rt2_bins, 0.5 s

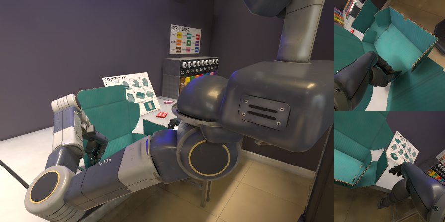R 469 -129 970, 42 2 -91, 91 -6 42, 95, tips 15 -9 124, 21 100 126, 4 103 125, -13 103 121, -27 99 105. L 549 215 947, 10 16 -98, -9 98 16, 0, tips 16 -39 124, 21 -51 126, 5 -50 125, -12 -49 121, -28 -49 110. Base. Camera -110 499 1368, 68 -66 -31, -69 -72 4

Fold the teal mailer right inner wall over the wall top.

0 128 128 128 128 128 128 2 128 128 128 128 128 128 128 128 128 128 128 128 128 128 128 122 122 121 135 97 149 255 128 128 128 128 128 128 128 128 128 128 128 128 128 128 128 128 128 128
